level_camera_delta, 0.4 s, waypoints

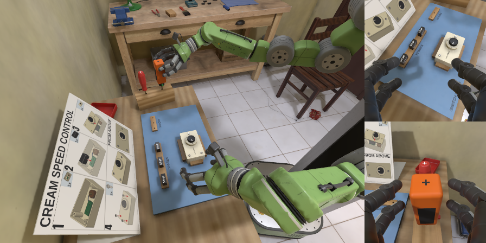R -106 455 709, -85 42 -34, -37 1 93, 66, tips 18 -41 147, 18 41 147, -18 41 147, -18 -41 147. L 42 466 225, -44 70 56, 78 0 62, 75, tips 18 46 147, 18 -45 147, -18 -45 147, -18 45 147. Base. Camera 655, -1 77 64, 100 2 0

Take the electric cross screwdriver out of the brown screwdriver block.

R500500500500500500486t500508500i500492500m500492500r500508500 L500500500500500500501t500500500i500499500m500499500r500501500 B500500500
